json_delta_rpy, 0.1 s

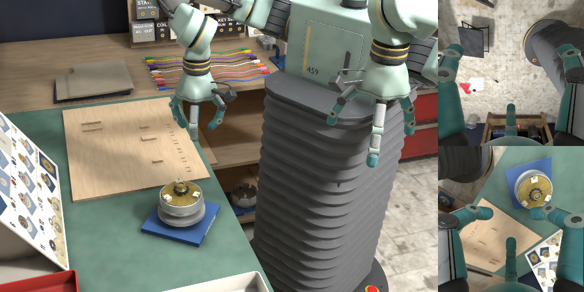R 465 -116 1007, 1 0 -100, 94 -35 1, 59, tips 0 -38 140, 33 19 139, -32 19 139. L 400 273 1133, 0 0 -100, 0 -100 0, 142, tips 0 82 147, 71 -41 147, -71 -41 147. Base. Camera 1159 588 1601, -62 -57 -54, -68 73 2

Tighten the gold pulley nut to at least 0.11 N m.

{"right": {"position": {"x": -0.6, "y": -0.1, "z": 3.9}, "rotation": {"roll": -0.1, "pitch": 0.2, "yaw": 0.2}, "grip": 0.43}}
